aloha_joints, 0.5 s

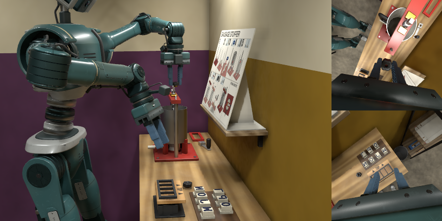R joints 87 70 -100 136 -126 78 85, 392 -266 1026, 41 -10 -91, -23 -97 0, 40. L joints 122 49 -114 115 -71 82 -5, 399 201 1140, 0 -1 -100, 91 42 -1, 27. Torso joints 497. Base. Camera 504 -1284 1326, -10 98 -20, 100 9 -1
[2.133, 0.861, -1.993, 2.015, -1.232, 1.438, -0.087, 0.25, 1.512, 1.216, -1.751, 2.381, -2.198, 1.369, 1.492, 0.37, 0.497, 0.000, 0.000, 0.000]

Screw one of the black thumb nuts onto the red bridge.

[2.169, 0.943, -2.040, 2.031, -1.248, 1.450, -0.083, 0.01, 1.512, 1.215, -1.751, 2.381, -2.197, 1.370, 1.492, 0.37, 0.497, 0.000, 0.000, 0.000]
